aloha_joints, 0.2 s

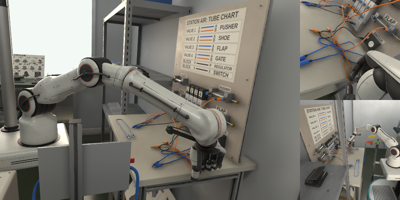R joints 53 57 53 12 90 -128, 578 -473 859, -2 3 -100, 81 59 1, 5, tips 24 48 154, 25 87 157, 9 62 105, -14 57 94, -30 56 85. Torso joints 469. Base. Camera 73 -988 1311, 46 85 -24, 88 -46 8
[0.934, 0.987, 0.929, 0.212, 1.575, -2.226, 0.03, 0.024, 0.048, 0.154, 0.025, 0.087, 0.157, 0.009, 0.062, 0.105, -0.014, 0.057, 0.094, -0.030, 0.056, 0.085, 0.469, 0.000, 0.000, 0.000]

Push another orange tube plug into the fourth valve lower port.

[0.961, 1.033, 0.861, 0.185, 1.616, -2.248, 0.03, 0.024, 0.048, 0.155, 0.025, 0.084, 0.156, 0.009, 0.062, 0.105, -0.015, 0.057, 0.093, -0.031, 0.056, 0.084, 0.468, 0.000, 0.000, 0.000]
